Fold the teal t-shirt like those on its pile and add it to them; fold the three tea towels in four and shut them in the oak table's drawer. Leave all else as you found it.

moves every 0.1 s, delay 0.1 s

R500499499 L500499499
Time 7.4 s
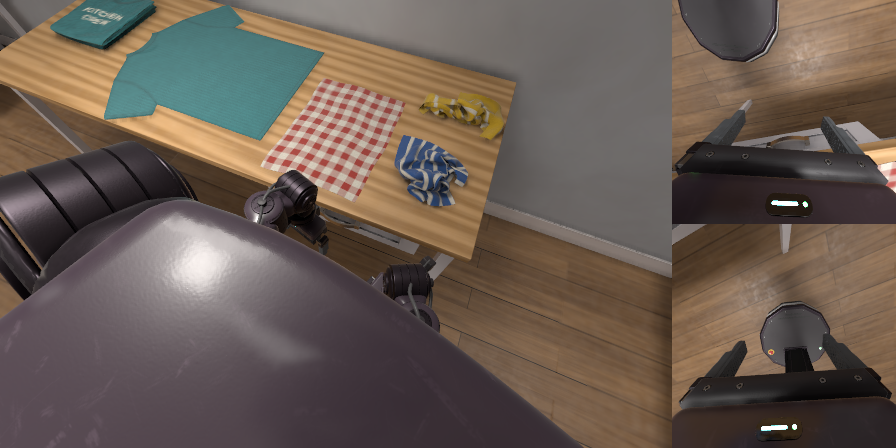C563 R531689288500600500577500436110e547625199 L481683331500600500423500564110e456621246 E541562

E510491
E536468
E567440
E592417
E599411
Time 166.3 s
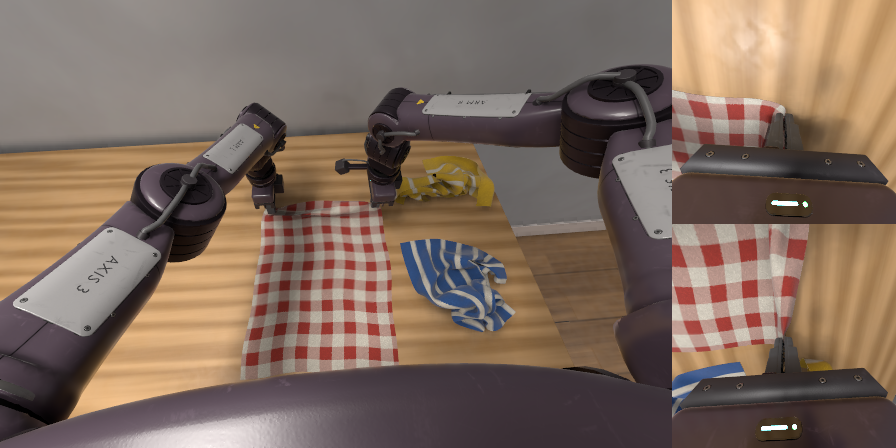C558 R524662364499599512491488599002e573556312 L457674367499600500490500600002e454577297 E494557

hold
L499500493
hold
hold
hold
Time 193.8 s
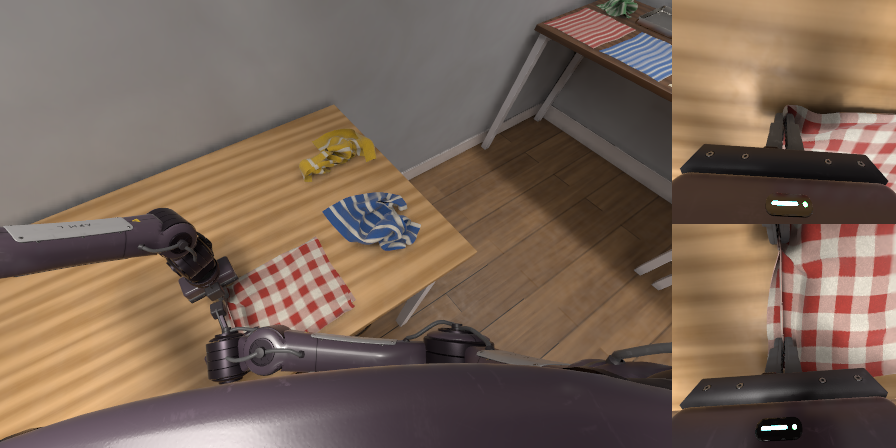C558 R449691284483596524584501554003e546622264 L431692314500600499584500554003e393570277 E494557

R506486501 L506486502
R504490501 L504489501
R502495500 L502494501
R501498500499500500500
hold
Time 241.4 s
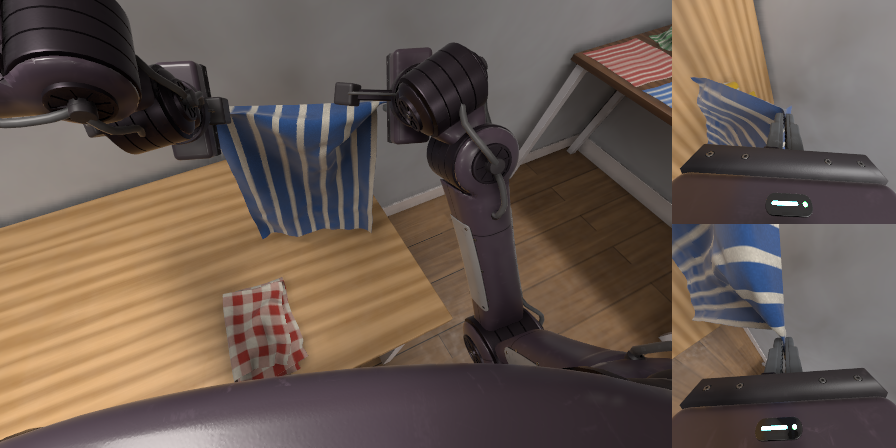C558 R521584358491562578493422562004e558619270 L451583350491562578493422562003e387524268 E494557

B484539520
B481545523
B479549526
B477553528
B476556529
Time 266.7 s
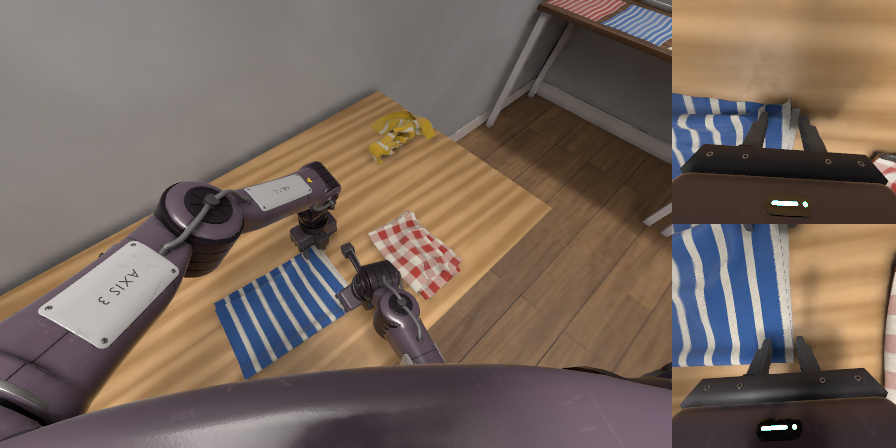C558 R510694316481596520580504560034e554624222 L485694347497600497581504559044e458582295 E494557

L499501498
R499503499500500500496 L499501499500500500494
L498501498
R499503499500501500492 L498501497500500500490
R498503498 L497501497
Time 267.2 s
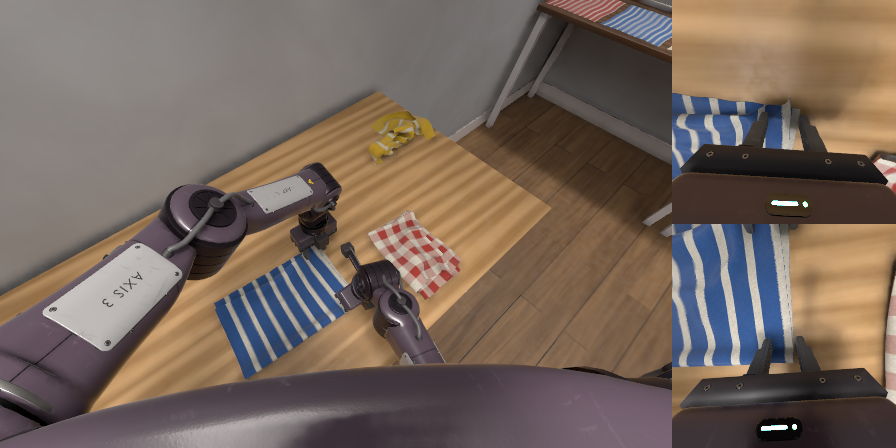C558 R509695317480596520580504560034e553625223 L485695348497600497581504559043e459582295 E494557

R498503498500500500488 L497501497500500500494
R499503498 L497501496
R499503498500500500495 L497501496500500500495
R499504497
R499504497499500500496 L497502497499500501496
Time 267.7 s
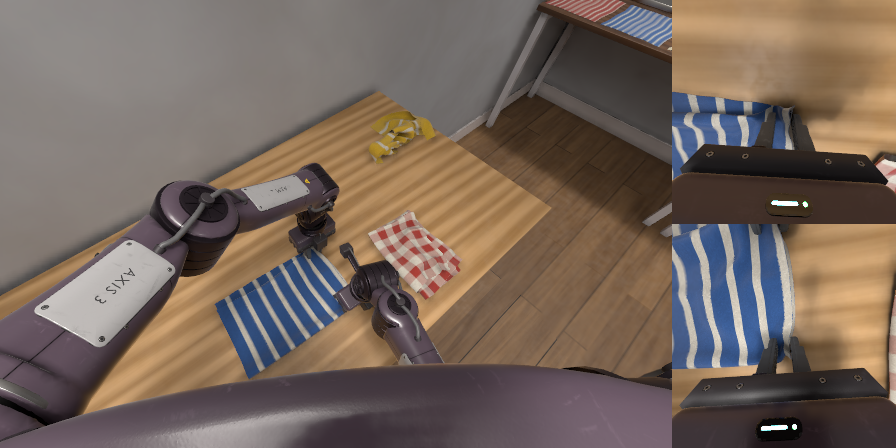C558 R508694316479596520580505560018e553624223 L484695347496600497581505559023e457581296 E494557

R499503497 L496501496
R499503497499500500496 L497501496499500501495
L497501497
R499503497499499501497 L497501497500500501495
R498503497 L497501496499500501500
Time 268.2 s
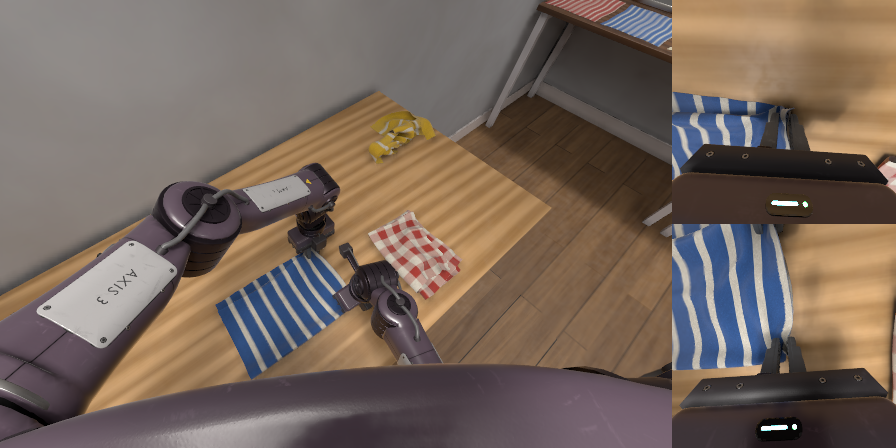C558 R508694316478596519580506560006e551624222 L483695346494600496580507559009e457582295 E494557

R498504497499500501497 L497501496499500501497
R498504496499500501500 L497501496499500501500
R499504496498500501500 L496501496499500501500
R498503496498500501500 L496501496499500502500
L496501496
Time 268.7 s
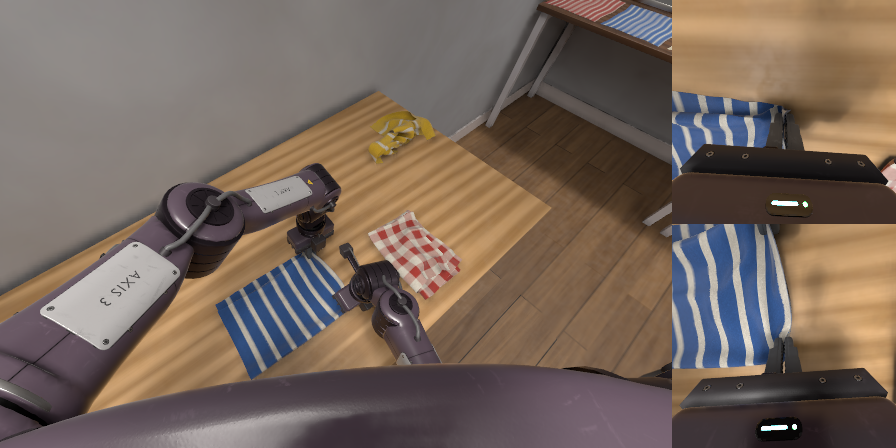C558 R507694315476595518580509560003e549624221 L482695345493600495580509559004e458582295 E494557

R499504496499499501500 L497501496499500500500
hold
hold
hold
hold
R498501496500500499500 L497499496
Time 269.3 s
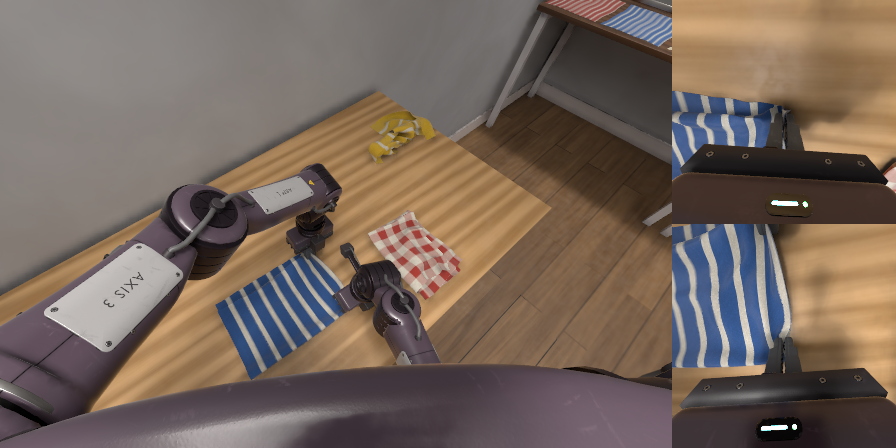C558 R507694315475595517579510560003e548624221 L482695345492599494580510559004e459582294 E494557

R497497495500500497500 L496496495501500499500
R494491495501500496500 L493489495503499496500
R492484494503501495500 L491482494504499494500
R489480491503501495500 L489478492504500494500
R487479489502501496500 L489477490504500494500
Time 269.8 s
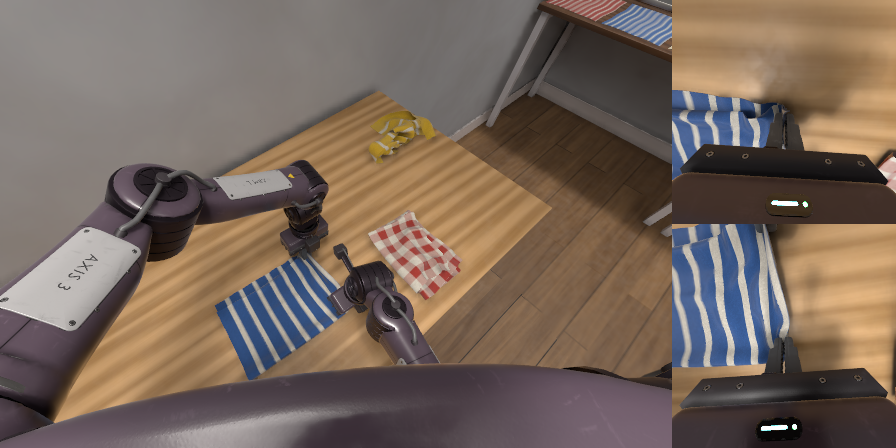C558 R504689312481596520580503560003e559625222 L479689342497600498580503560004e438574298 E494557

R486479489 L487478489503500496500
R486480489500500499500 L486480489502500497500
R485480489 L486481489501500498500
R484481488 L485481488501500498500
R483481487 L484481487501500498500
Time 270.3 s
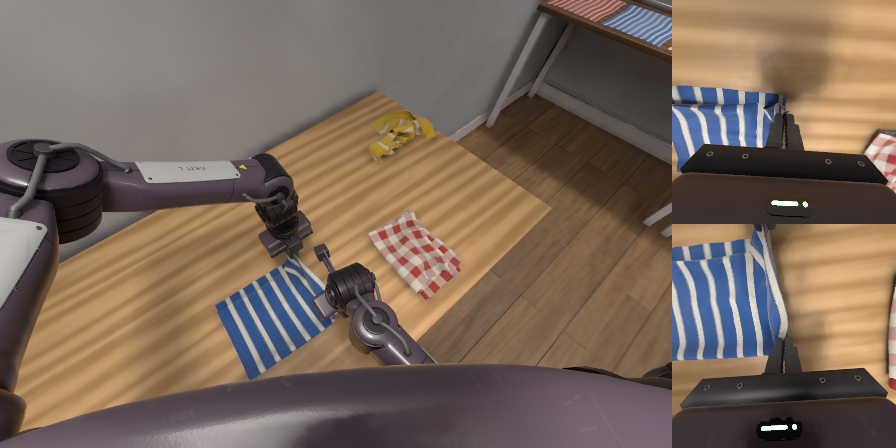C558 R496678306484596521581500559003e567625230 L472678337504600503580495560004e419565296 E494557

R483481486 L483481487501500498500
R482482486 L483481486
R481482486 L482482486501500499500
R481485486 L482486486501500499500
R481489485 L482490486501500498500
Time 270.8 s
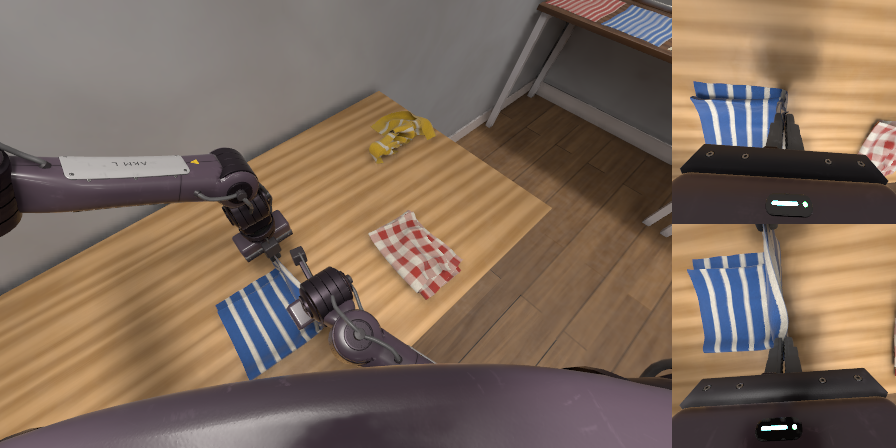C558 R487669300484596521581500559003e570625240 L463669330507600505580492559004e406560291 E494557

R482496485 L482496486
R482501485 L482501485501500499500
R482505485 L482506485501500498500
R482509485 L482510486501500498500
R483512486 L484512487501500499500e489503489
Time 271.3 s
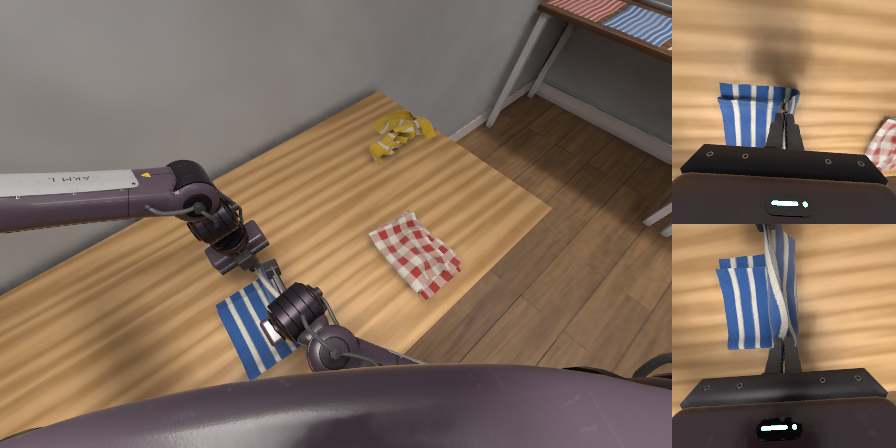C558 R476668291484596521581500559003e566626249 L452668322510599507580487559004e393559280 E494557

R485513489 L487513488501500499500e491501491
R490510492 L491510492e494504493
R495506495 L495506495e497504496
R499503497 L498503497e499501499
hold
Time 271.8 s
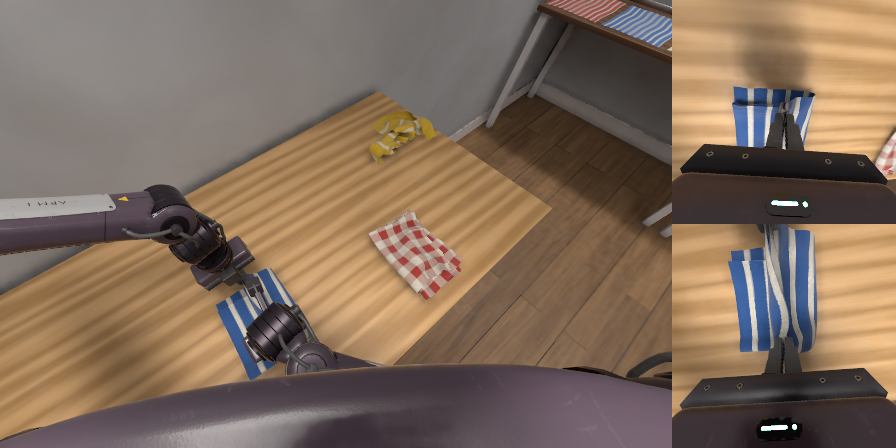C558 R470674287484596521581500559003e563626249 L446674317512599508579486559004e390560277 E494557

hold
hold
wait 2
L502499500
R502500499 L503500500
hold
